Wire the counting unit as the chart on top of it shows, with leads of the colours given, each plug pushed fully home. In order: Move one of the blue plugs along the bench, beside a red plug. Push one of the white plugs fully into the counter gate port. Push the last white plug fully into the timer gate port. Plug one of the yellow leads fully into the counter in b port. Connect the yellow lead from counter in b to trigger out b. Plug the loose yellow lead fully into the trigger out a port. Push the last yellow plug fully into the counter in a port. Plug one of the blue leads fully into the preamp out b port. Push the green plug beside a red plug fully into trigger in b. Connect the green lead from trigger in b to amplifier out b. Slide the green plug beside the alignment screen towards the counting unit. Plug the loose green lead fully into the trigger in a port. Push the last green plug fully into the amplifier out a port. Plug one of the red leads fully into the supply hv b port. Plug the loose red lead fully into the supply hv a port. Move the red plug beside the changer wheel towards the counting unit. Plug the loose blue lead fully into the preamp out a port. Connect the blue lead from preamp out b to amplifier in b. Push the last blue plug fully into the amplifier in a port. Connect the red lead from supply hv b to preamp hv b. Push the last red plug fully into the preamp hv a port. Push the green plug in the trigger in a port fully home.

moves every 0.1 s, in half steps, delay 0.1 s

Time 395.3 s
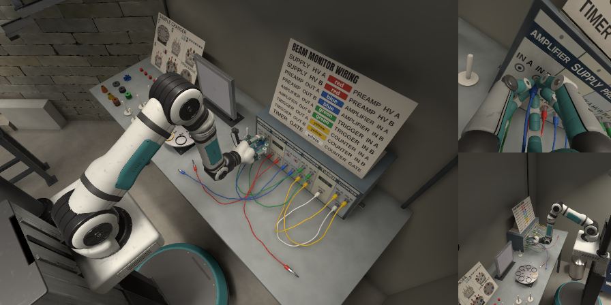C556 R517728418571529564557530424016t500486647i515495647m510514647r490513647l485495648e460610365

Rt500501500i494502500m497495500r501499499
Ri499500500m498498500r500499499
Rt500507495i490503494m494493494r507490493l512504494
Rt500513492i484505488m491487489r511484488l519506489
Rt500514492i483506488m491486489r512483488l520506488
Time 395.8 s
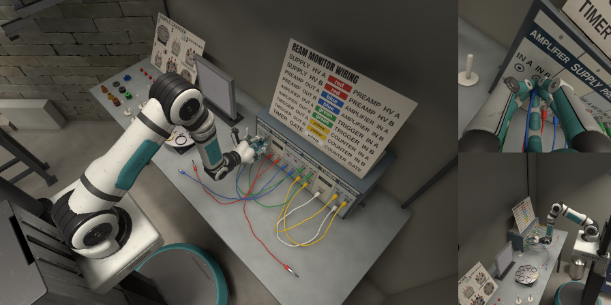C556 R517728418571529564557530424010t500488647i511496647m507510647r492512647l487496647e460610365

Ri484505489l518506489
hold
Rt500512493m490487490
hold
R500498494
hold
Rt500513492i483506488m490486489r511483488l518506488
